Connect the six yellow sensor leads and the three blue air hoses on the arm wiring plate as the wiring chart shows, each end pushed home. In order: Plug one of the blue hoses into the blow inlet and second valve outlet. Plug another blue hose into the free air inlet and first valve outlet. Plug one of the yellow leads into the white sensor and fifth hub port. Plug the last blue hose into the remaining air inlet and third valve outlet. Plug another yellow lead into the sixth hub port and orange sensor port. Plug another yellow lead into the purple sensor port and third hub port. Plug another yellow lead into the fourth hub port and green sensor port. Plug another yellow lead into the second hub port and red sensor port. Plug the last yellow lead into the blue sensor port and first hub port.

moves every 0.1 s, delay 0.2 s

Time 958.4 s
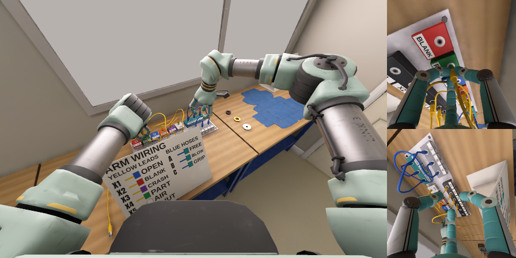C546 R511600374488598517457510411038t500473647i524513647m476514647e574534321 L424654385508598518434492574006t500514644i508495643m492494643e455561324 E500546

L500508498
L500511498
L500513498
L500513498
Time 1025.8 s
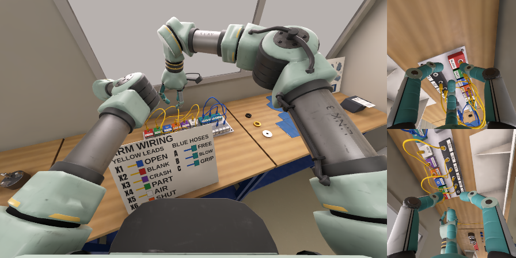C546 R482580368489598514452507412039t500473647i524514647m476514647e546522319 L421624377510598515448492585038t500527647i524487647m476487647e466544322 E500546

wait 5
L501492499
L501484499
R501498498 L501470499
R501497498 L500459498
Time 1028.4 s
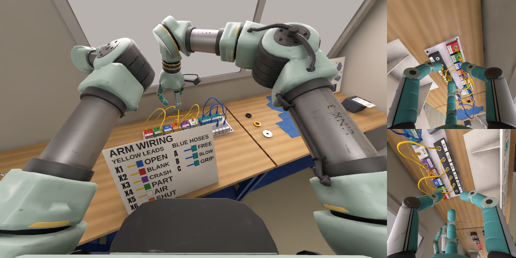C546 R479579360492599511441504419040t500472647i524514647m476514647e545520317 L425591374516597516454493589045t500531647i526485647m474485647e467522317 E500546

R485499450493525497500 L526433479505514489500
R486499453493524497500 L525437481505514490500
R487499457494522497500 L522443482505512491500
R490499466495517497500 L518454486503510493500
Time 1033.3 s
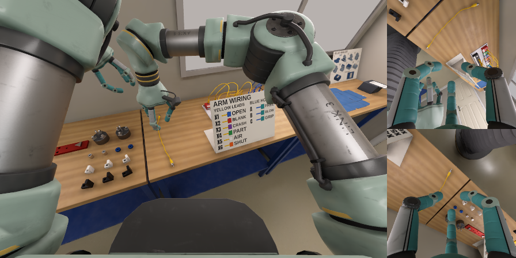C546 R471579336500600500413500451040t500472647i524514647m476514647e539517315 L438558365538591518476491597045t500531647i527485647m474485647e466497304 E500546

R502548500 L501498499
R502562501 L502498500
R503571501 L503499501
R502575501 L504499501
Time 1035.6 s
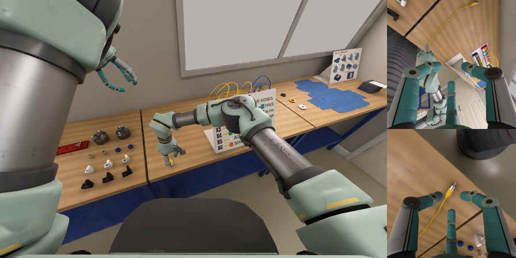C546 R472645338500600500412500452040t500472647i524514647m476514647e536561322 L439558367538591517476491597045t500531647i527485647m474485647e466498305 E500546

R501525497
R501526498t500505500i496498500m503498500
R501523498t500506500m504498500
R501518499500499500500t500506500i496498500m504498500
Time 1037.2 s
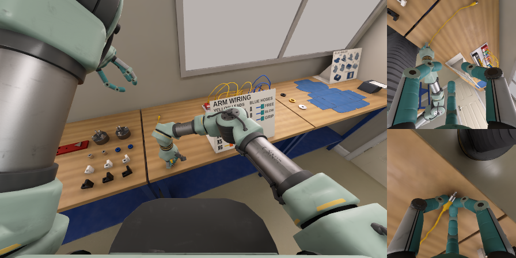C546 R472657338501600500413501451007t500485646i506508642m495508642e533569320 L439558367538591517476491597045t500531647i527485647m474485647e465498305 E500546

hold
R500500498
R500496498
R499491499
R499481501
R499472504
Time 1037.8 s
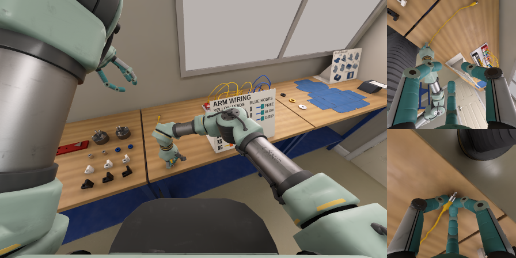C546 R472657338500600500413500451007t500485646i506508642m494508642e533569320 L439558367538591517476491597045t500531647i527485647m474485647e465498305 E500546

R499467505
R499466505
R499471504
R500478503
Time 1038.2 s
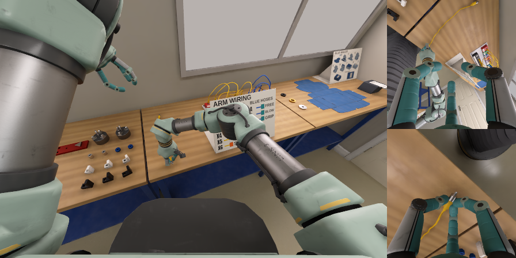C546 R471650339500600500413500451007t500485645i506508642m494508642e534563321 L439558367538591517476491597045t500531647i527485647m474485647e466498304 E500546

R500486501
hold
hold
hold
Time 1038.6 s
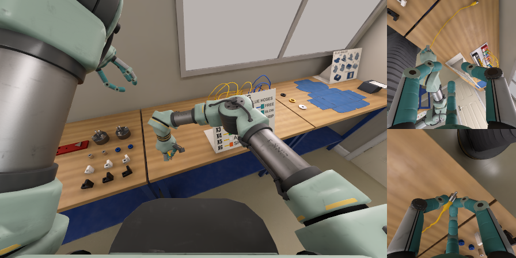C546 R470643340500600500413500451007t500485645i506508642m494508642e534560321 L439558367538591517476491597045t500531647i527485647m474485647e466498304 E500546

hold
R502492501501499502500
R504485505502497504500
R506472510503493507500
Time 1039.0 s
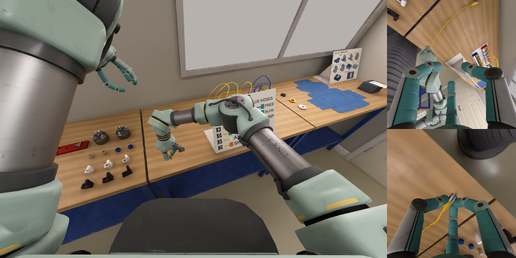C546 R470643340500600500413500451007t500485645i506508642m494508642e534560321 L439558367538591517476491597045t500531647i527485647m474485647e466498304 E500546

R508461515505489510500
R510449520507486513500
R511440523508483515500
R512435525510482516500
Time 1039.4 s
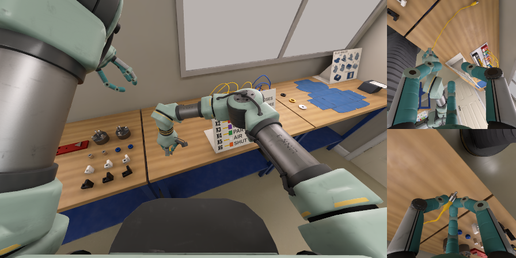C546 R472633345491600504418495443007t500485645i506508642m494508642e542554323 L439558367538591517476491597045t500531647i527485647m474485647e466498304 E500546

R513433526511482516500
R513432527512482516500
R513432527513482516500
R512432527514482515500
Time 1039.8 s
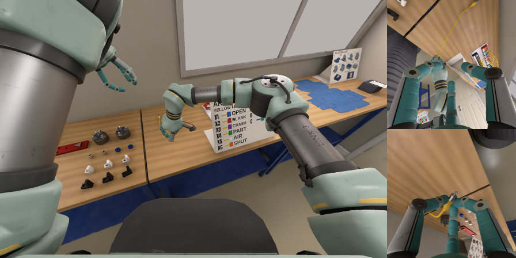C546 R475610354470595512434489426007t500485645i506508642m494508642e557545324 L439558367538591517476491597045t500531647i527485647m474485647e465498304 E500546

R512432526515483515500
R512433526515483515500 L501499498
R512435525515484514500 L501501498
R511442522514486512500 L501507499
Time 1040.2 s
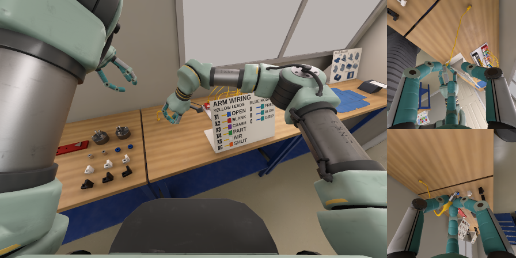C546 R478590363453586519451492413007t500485645i506508642m494508642e568539323 L439558367538591517476491597045t500531647i527485647m474485647e465498304 E500546

R509451518513489510500 L501516500
R506465512509493507500 L501528501
R504477508506496505500 L501538501
L502547502
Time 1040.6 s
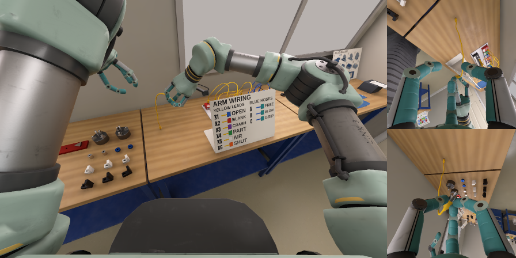C546 R480576369443579523461498408007t500485645i506508642m494508642e575537321 L439562367538591517476491597045t500531647i527485647m474485647e466500306 E500546

R501494501 L502552502
R501497499501499501500 L503555502
L503556502
L503556502
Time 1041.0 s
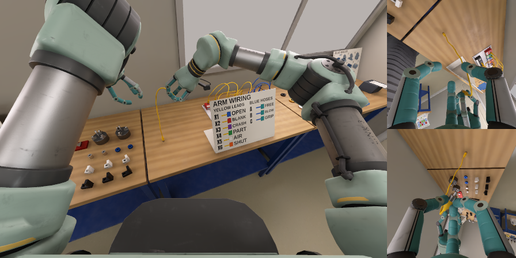C546 R481573370441577524463500407007t500485645i506508642m494508642e576536321 L440578368538591517476492597045t500531647i527485647m474485647e468508310 E500546

L502556502
L502556502
L502556503
L502557503
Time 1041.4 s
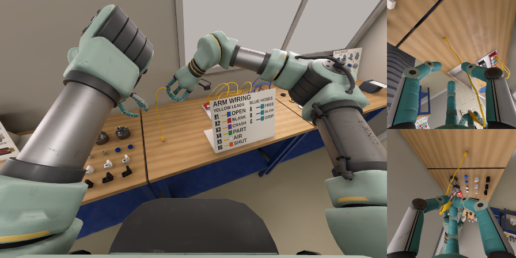C546 R481573370440577523463500407007t500485645i506508642m494508642e576537321 L441595369538591517477492597045t500531647i527485647m474485647e469519315 E500546

L502557503e496540513
L502557502e495540512
L503555502e495539510
L503552502
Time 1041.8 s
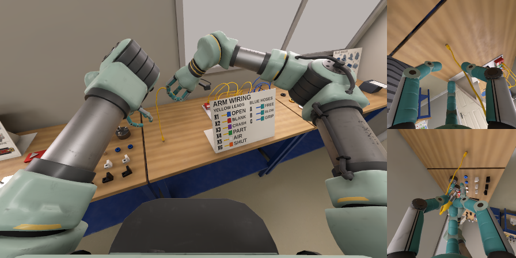C546 R481573370440577523463500407007t500485645i506508642m494508642e576537321 L442616371538591517477492597045t500531647i527485647m474485647e469530319 E500546

L502546502
L501536501500499501500
R500498499 L501525500
L501514499
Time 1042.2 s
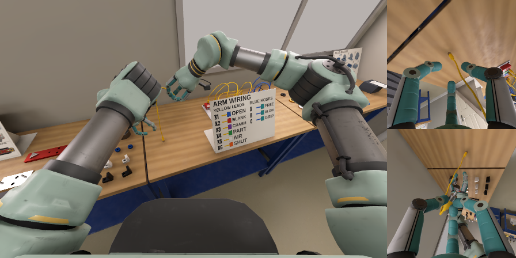C546 R481573370440577523463500407007t500485645i506508642m494508642e576537320 L442629372538591517476492597045t500531647i527485647m474485647e467541321 E500546

hold
L501502499
hold
R500499498
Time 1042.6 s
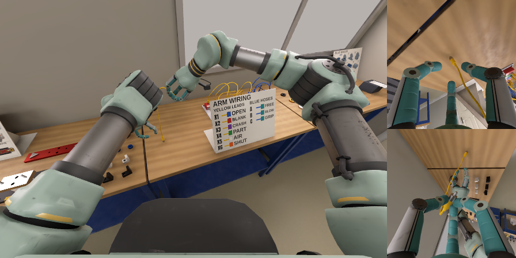C546 R481573370440577523463500407007t500485645i506508642m494508642e576536321 L442633372537591517476492597045t500531647i527485647m474485647e468544322 E500546

hold
hold
hold
R500499498
R499499498 L499498498
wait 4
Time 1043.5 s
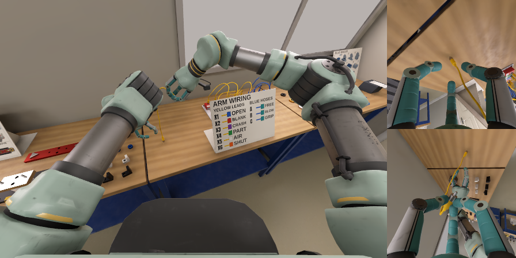C546 R480573370440577523463500407007t500485645i506508642m494508642e576537321 L442633372537591517476492597045t500531647i527485647m474485647e467544322 E500546

L504504500499501499500
L509511502498502499500
L518522504496503499500
L524530506494504498500
L527535507494505498500
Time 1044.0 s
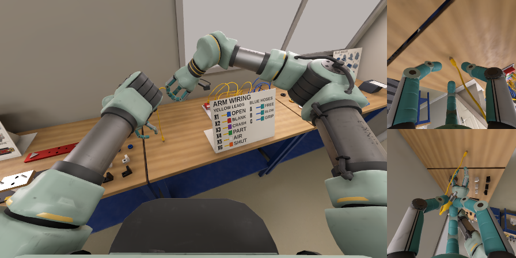C546 R480573370440577523463500407007t500485645i506508642m494508642e576537321 L444636373538591515477493597045t500531647i527485647m474485647e467547322 E500546

L525535506495504498500
L521532505497503499500
R500498498 L515526503t500496500i496502500m504502500
L510518502t500488500i490506500m510506500
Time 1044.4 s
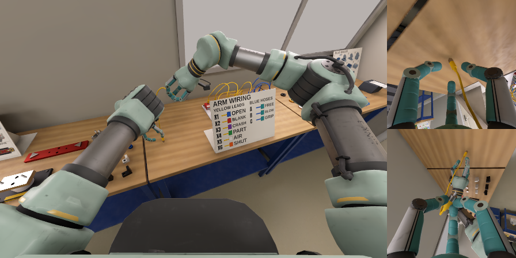C546 R480573370440577523463500407007t500485645i506508642m494508642e576537320 L451646375540591508482500598045t500531647i527485647m474485647e466557322 E500546

L506510500t500492497i489506496m510506496
Lt500498500i497501500m502501500
Lt500499500i497501499m502501500
Lt500486495i484509492m515509493
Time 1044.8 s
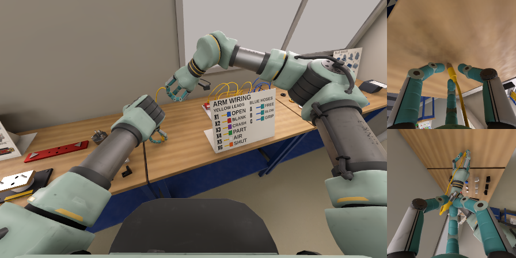C546 R480573370440577523463500407007t500485645i506508642m494508642e576536321 L455652376540591507482500598025t500522645i517490645m482490645e466561322 E500546

Lt500499501i499501501m501501501
Lt500496499i495503498m506503498
Lt500489495i486508492m514508492
Lt500483491i480512487m521512487
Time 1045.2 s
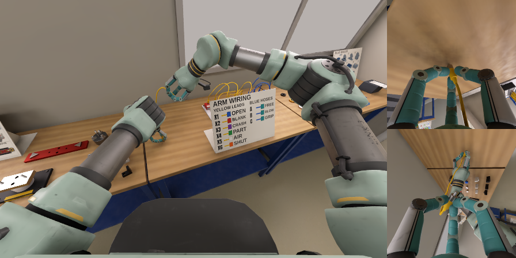C546 R480573370440577523463500407007t500485645i506508642m494508642e576536321 L455652376540591507482500598014t500517645i512493644m487493644e466561322 E500546

Lt500482491i480512486m520512486
Lt500479487i476514481m524514481
Lt500480488i477513482m523514482
Lt500481489i479513484m522513484
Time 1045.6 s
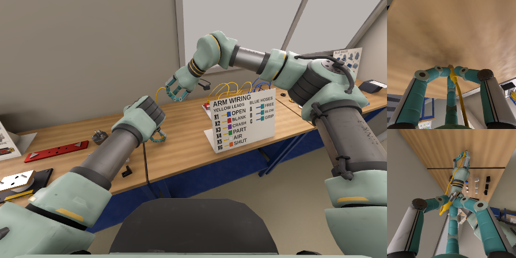C546 R480573370440577523463500407007t500485645i506508642m494508642e576537321 L455652376540591507482500598008t500514644i509495643m490494643e466561322 E500546

Lt500479487i476515480m525515480
Lt500476484i473516476m527517476
Lt500475484i472517475m528517476
hold
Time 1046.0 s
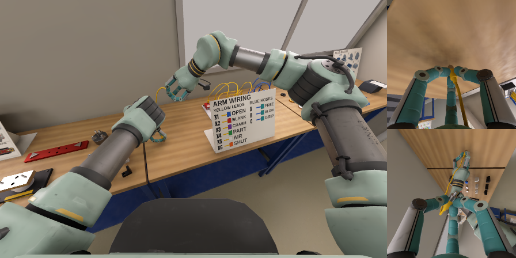C546 R480573370440577523463500407007t500485645i506508642m494508642e576537321 L455652376540591507482500598007t500514644i509495643m491494643e466561322 E500546

hold
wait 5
Le492499502
Le488494503
Le484489504
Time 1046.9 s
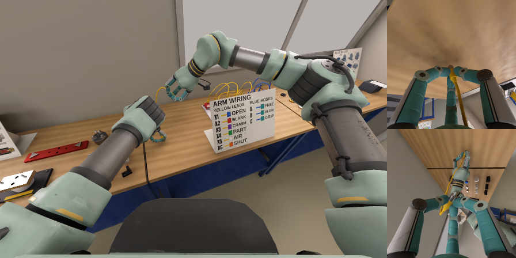C546 R480573370440577523463500407007t500485645i506508642m494508642e576536321 L455652376540591507482500598007t500514644i509495643m491494643e466561322 E500546

L499498499e480489505
Le479488504
Le478489504
R500499498 L500497498500500500500e480489503
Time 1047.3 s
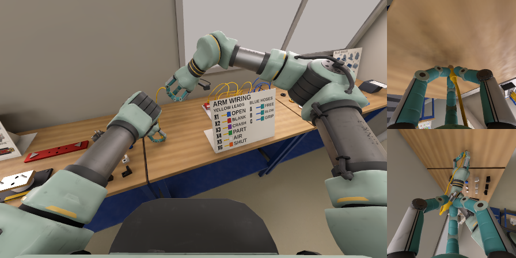C546 R480573370440577523463500407007t500485645i506508642m494508642e576536321 L455652376540591507482500598007t500514644i509495643m491494643e462556323 E500546

R500504497 L498493496e486490502
R499511495 L494487494500500502500e493487501
R497522492 L487476490500499504500m527518476e498477500
R495535489 L480466485500498506500
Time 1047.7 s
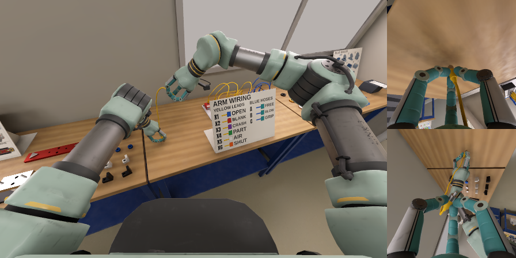C546 R480574370440577523463500407007t500485645i506508642m494508642e576537321 L454651375540591507482500598007t500514644i509495643m491494643e458551324 E500546

R493548486 L472455479500498507500
R492557484 L467446475500497509500
R490563482 L463440474499497510500
R489566482 L462438473499497510500
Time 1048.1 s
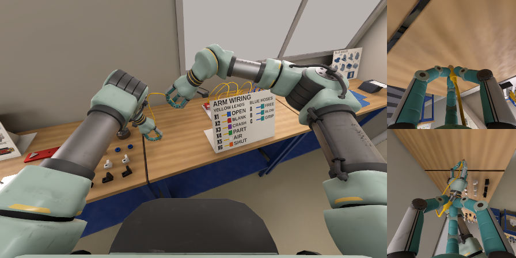C546 R478587367440577523463500407007t500486645i506508642m494508642e577544321 L446639371534594508480499598007t500514644i509495643m491494643e459537322 E500546

R486565483 L465439475499497510500
R483563485 L470441476499498510500
R477559489e477537502 L478444480498498509500
R472556492 L486447484498498508500
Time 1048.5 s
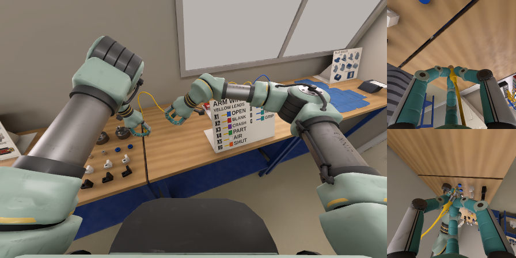C546 R475605363440577523463500407007t500486645i506508642m494508642e575557322 L436623364524597509477497597007t500514644i509495643m491494643e462521318 E500546

R466552496 L493450488497499508500
R463550498 L497453490497499507500
R461549499 L500454491497500507500
R460548499 L501455491497499507500
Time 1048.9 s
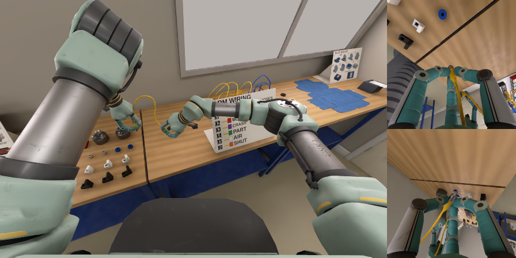C546 R466623361440577523464499407007t500486645i506508642m494508642e565568323 L431607359515599507476497597007t500514644i509495643m491494643e468512313 E500546

R460547499 L503455491496499507500e512481486
R460546499 L502456491496499507500e506478485
R463544499 L502464493e501481488
R466540499 L501477495498500503500e499489493
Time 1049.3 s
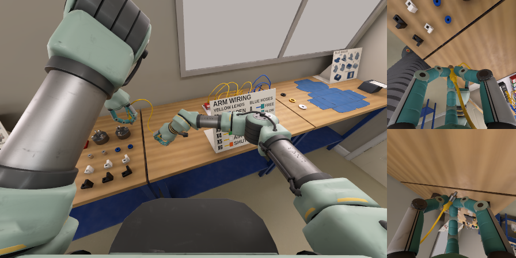C546 R454638361440577523464499407007t500486645i506508642m494508642e551579320 L431594357508600504475498597007t500514644i509495643m491494643e473505307 E500546

R476528499
L501495499
hold
hold
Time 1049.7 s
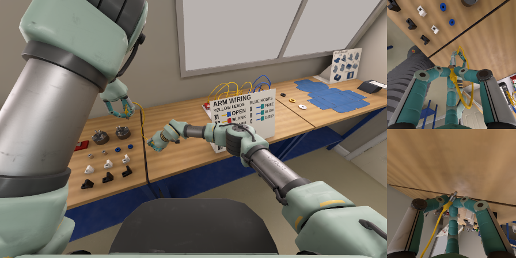C546 R444651361440577523464499407007t500486645i506508642m494508642e539586317 L431587356504600502475500597007t500514644i509495643m491494643e473502305 E500546

hold
hold
hold
Lt500475483m526519476
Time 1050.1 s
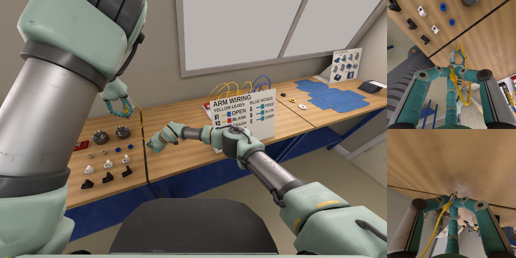C546 R443651362440576523463500407007t500486645i506508642m494508642e538586316 L431587356504600501475500597007t500514644i509495643m491494643e473502305 E500546

hold
hold
hold
Rt500519489i485488488m515488488 L501497498501501501500
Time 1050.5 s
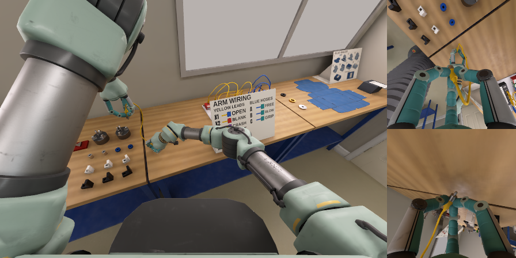C546 R443651361440576523463500407007t500486645i506508642m494508642e538586316 L431587356504600501475500597007t500514644i508495643m490495643e473502305 E500546

R501499498t500507495i497495496m503495496 L501495498500502501500e495497499
R500500498t500491500i513504503m487504503 L502492497500504501500e494493497
R499502498t500484501i520508504m480508504 L502489497500506502500e493490495
R497503498t500484502i522508505m478509505 L502486496500508502500e494490494
R497504498500501499500t500491501i513505502m487505502 L503484496500509503500e495490494
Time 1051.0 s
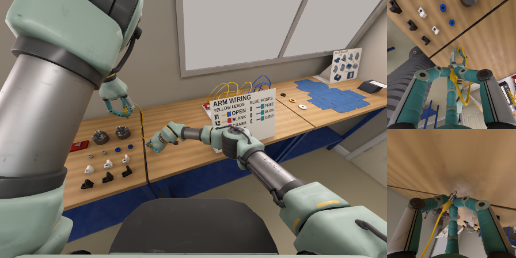C546 R443652362440576523463500407023t500478645i515511644m485511644e538586316 L431585356503600501478499598007t500514644i508495643m490495643e472499304 E500546

R497503498i504501501m495501501 L503485496499508502500
R498502498 L503487497499507502500
Rt500501500 L502491497
L502494498500503501500
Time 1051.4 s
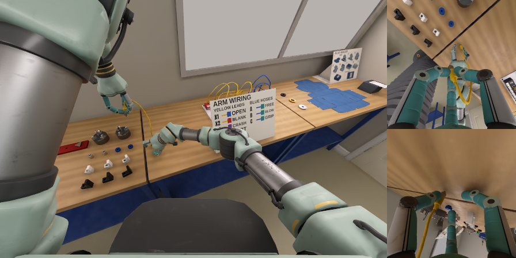C546 R441653362441577524463500407046t500469646i526515647m473516647e536587315 L432581355501600501487500599007t500514644i508495643m490495643e471496301 E500546

hold
Ri502501500 Li473518475m526518477
R501499498i503501500
R502499498501499499500
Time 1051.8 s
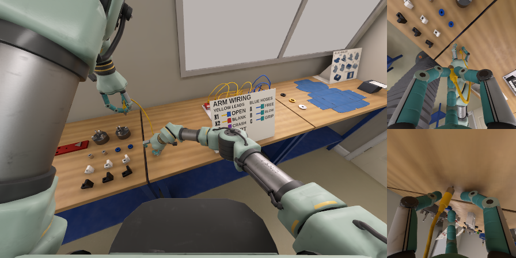C546 R441654362441577524463500407044t500470646i524515646m473516647e535587315 L432580355500600500489500599007t500514644i508495643m490495643e471495301 E500546

R504496497501497496500i504501501
R507494497501496493500
R511490495501493488500i505501501
R514487495501491485500i504500501
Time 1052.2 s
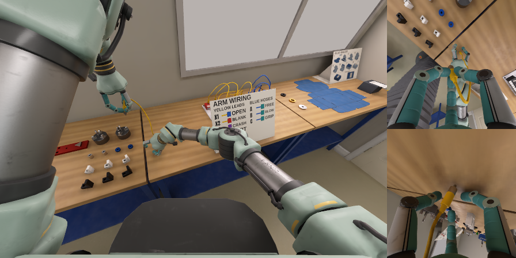C546 R442653361443579523465502407045t500470646i526515646m473516647e535586316 L432580355500600500489500599007t500514644i508495643m490495643e471495300 E500546

R516485495500489483500i500499500
R516485495500490483500i498500500
R513488495499492486500
R510491496500494490500i498500500
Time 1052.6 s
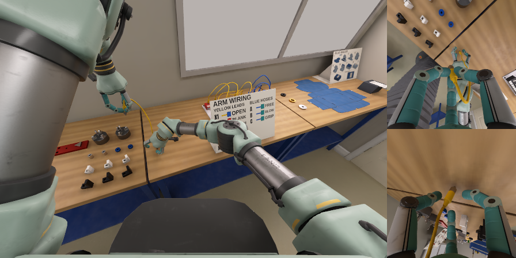C546 R447650360455587518475507403046t500470646i528515647m473516647e533578318 L432580355500600500489500599007t500514644i508495643m490495643e471495300 E500546

R507494497500496494500
hold
hold
hold
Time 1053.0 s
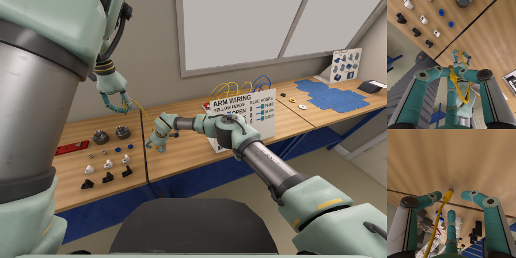C546 R449648360462591516481509402045t500470646i526515647m473516647e532574318 L432580355500600500489500599007t500514644i508495643m490495643e471495300 E500546

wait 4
L502499498
hold
hold
hold
R505498492
R509498487
R515497480499501501500
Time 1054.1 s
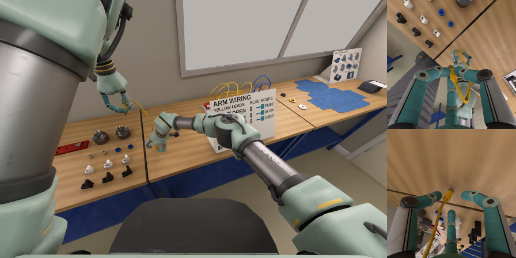C546 R449648359462591516481509402045t500470646i526515647m473516647e532574318 L432580355500600500489500599007t500514644i508495643m490495643e472495300 E500546

R519497476499504502500
R519497480497509506500
R516497489496513509500
R509497502495514510500
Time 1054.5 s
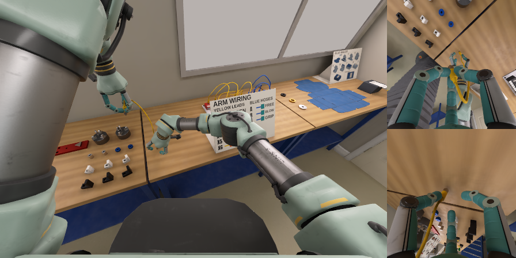C546 R453648354461591516479508403045t500470646i526515647m473516647e540573321 L432580355500600500489500599007t500514644i508495643m490495643e472495300 E500546

R502498512495513509500
R492499520497509506500
R485502524
R483508520
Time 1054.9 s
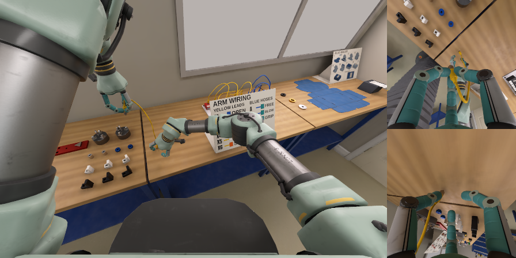C546 R455648356455587518464500407045t500470646i526515647m473516647e545576321 L432580355500600500489500599007t500514644i508495643m490495643e471495300 E500546

R485513514500501501500t500504500i496498500m504498500
R491512507t500512500i490494500m511494500
R495508503t500504500i497498500m503498500
Rt500509497i488493495m512493495 Li473519474m526518478
